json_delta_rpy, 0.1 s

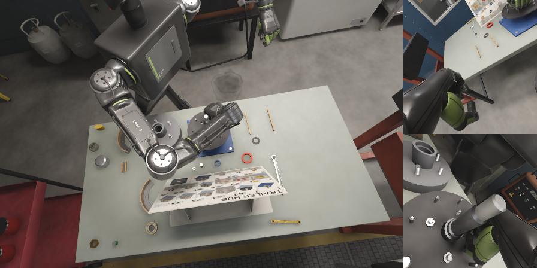R 308 -33 923, 0 -2 -100, -95 32 0, 2, tips 17 34 106, 19 59 107, 6 43 68, -10 40 61, -22 40 55. L 318 402 1015, 1 1 -100, -76 65 0, 8, tips 18 -30 106, 18 -63 108, 7 -43 74, -10 -40 66, -22 -39 60. Base. Camera 580 -361 1761, -31 27 -91, 83 55 -11

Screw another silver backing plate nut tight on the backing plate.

{"right": {"position": {"x": -0.3, "y": -0.1, "z": -0.4}, "rotation": {"roll": -0.1, "pitch": -0.5, "yaw": 10.0}, "grip": 0.06}, "left": {"position": {"x": -0.1, "y": 0.5, "z": -0.2}}}
